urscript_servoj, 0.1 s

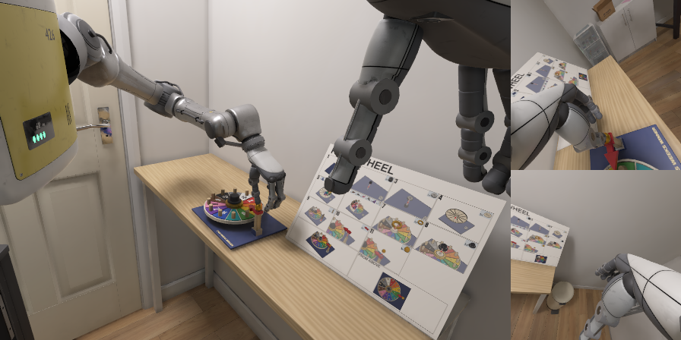R joints 46 83 -12 118 -102 91 -138, 513 -334 438, 0 0 -100, 100 0 0, 104, tips 9 -10 133, 25 112 135, 7 113 135, -11 113 131. L joints 28 62 -48 127 51 -55 14, 520 210 120, 0 3 -100, -63 78 2, 26, tips 15 -29 134, 25 -71 135, 7 -72 135, -11 -43 71. Torso joints 823. Base. Camera 359 -525 519, 17 91 -38, 99 -16 5
servoj([0.7976, 1.4429, -0.2155, 2.0550, -1.7743, 1.5816, -2.4110]) # right
rq_move(0) # right
set_thumb([0.009, -0.010, 0.133]) # right
set_index([0.025, 0.112, 0.135]) # right
set_middle([0.007, 0.113, 0.135]) # right
set_ring([-0.011, 0.113, 0.131]) # right
servoj([0.4847, 1.0755, -0.8439, 2.2238, 0.8939, -0.9646, 0.2443]) # left
rq_move(191) # left
set_thumb([0.015, -0.029, 0.134]) # left
set_index([0.025, -0.071, 0.135]) # left
set_middle([0.007, -0.072, 0.135]) # left
set_ring([-0.011, -0.043, 0.071]) # left
set_torso([0.823])
set_base([0.000, 0.000, 0.0000])

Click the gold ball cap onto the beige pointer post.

servoj([0.8014, 1.4437, -0.2149, 2.0545, -1.7717, 1.5846, -2.4109]) # right
servoj([0.4658, 1.0811, -0.8344, 2.2256, 0.8935, -0.9337, 0.2388]) # left
rq_move(199) # left
set_thumb([0.016, -0.033, 0.134]) # left
set_index([0.025, -0.072, 0.135]) # left
set_middle([0.007, -0.071, 0.135]) # left
set_ring([-0.011, -0.044, 0.071]) # left
set_torso([0.822])
set_base([0.000, 0.000, -0.0001])
